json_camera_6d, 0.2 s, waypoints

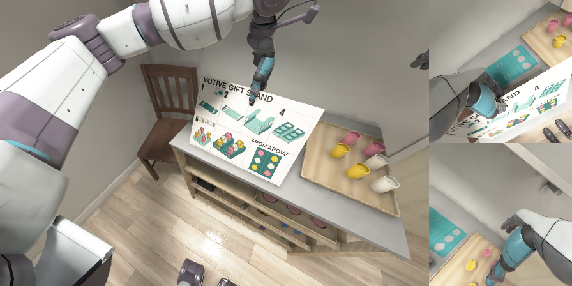R 533 -166 342, 0 62 79, 37 -73 57, 119, tips 21 -13 152, 30 130 154, 6 130 155. L 131 -160 483, -24 87 43, -43 30 -85, 0, tips 23 -48 153, 32 -65 155, 5 -67 154. Base. Head 22 52. Camera 1376, 0 -61 -79
{"right": {"position": [0.533, -0.166, 0.342], "rotation": [-0.927, -0.294, 0.232, 0.375, -0.731, 0.571], "gripper": 0.119, "thumb": [0.021, -0.013, 0.152], "index": [0.030, 0.130, 0.154], "middle": [0.006, 0.130, 0.155]}, "left": {"position": [0.131, -0.160, 0.483], "rotation": [0.873, 0.383, -0.302, -0.427, 0.302, -0.852], "gripper": 0.000, "thumb": [0.023, -0.048, 0.153], "index": [0.032, -0.065, 0.155], "middle": [0.005, -0.067, 0.154]}, "base": [0.000, 0.000, 0.000], "head": [0.385, 0.909]}

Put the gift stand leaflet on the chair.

{"right": {"position": [0.532, -0.166, 0.342], "rotation": [-0.927, -0.294, 0.232, 0.375, -0.731, 0.570], "gripper": 0.119, "thumb": [0.021, -0.013, 0.152], "index": [0.030, 0.130, 0.154], "middle": [0.006, 0.130, 0.155]}, "left": {"position": [0.130, -0.168, 0.470], "rotation": [0.873, 0.383, -0.302, -0.428, 0.302, -0.852], "gripper": 0.000, "thumb": [0.025, -0.075, 0.142], "index": [0.029, -0.046, 0.146], "middle": [0.006, -0.059, 0.150]}, "base": [0.000, 0.000, 0.000], "head": [0.383, 0.907]}
